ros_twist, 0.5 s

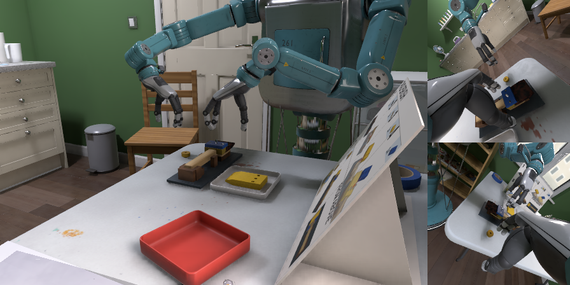R 518 -234 843, 0 0 -100, 0 100 0, 76, tips 15 1 124, 22 92 126, 4 92 125. L 482 -17 854, 0 1 -100, -40 92 1, 74, tips 15 -3 125, 20 -93 128, 4 -92 125. Base. Camera 1188 586 1098, -70 -65 -30, -68 73 -2

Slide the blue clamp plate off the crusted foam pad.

right_twist: {linear: {x: 0.000, y: 0.000, z: 0.000}, angular: {x: 0.00, y: 0.00, z: 0.00}}
right_gripper: {position: 0.077}
right_thumb: {thumb_x: 0.000, thumb_y: 0.000, thumb_z: 0.000}
right_index: {index_x: 0.000, index_y: 0.000, index_z: 0.000}
right_middle: {middle_x: 0.000, middle_y: 0.000, middle_z: 0.000}
left_twist: {linear: {x: 0.024, y: -0.054, z: -0.022}, angular: {x: 0.00, y: 0.01, z: -0.24}}
left_gripper: {position: 0.073}
left_thumb: {thumb_x: -0.001, thumb_y: -0.003, thumb_z: -0.001}
left_index: {index_x: 0.000, index_y: 0.007, index_z: 0.000}
left_middle: {middle_x: -0.001, middle_y: 0.002, middle_z: 0.000}
cmd_vel: {linear: {x: 0.000, y: 0.000}, angular: {z: 0.000}}
